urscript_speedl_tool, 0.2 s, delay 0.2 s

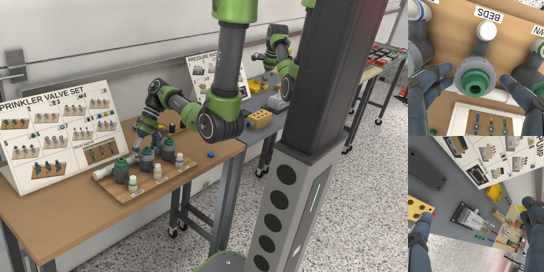R 332 533 1570, -8 71 70, -8 -70 71, 126, tips 0 -75 146, 12 74 147, -12 74 147. L -135 709 1052, -1 100 0, -54 0 -84, 69, tips 0 44 146, 12 -42 147, -12 -42 147. Camera 792, 5 50 86, 99 -11 0

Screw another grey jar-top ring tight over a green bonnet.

speedl(in_tool([-0.001, -0.001, -0.001, 0.00, 0.00, 0.00]), a=5) # right
rq_move(0) # right
set_thumb([0.000, 0.000, 0.000]) # right
set_index([0.000, 0.000, 0.000]) # right
set_middle([0.000, 0.000, 0.000]) # right
speedl(in_tool([0.002, 0.001, -0.002, 0.00, 0.00, -0.06]), a=5) # left
rq_move(116) # left
set_thumb([0.000, 0.000, 0.000]) # left
set_index([0.000, 0.000, 0.000]) # left
set_middle([0.000, 0.000, 0.000]) # left
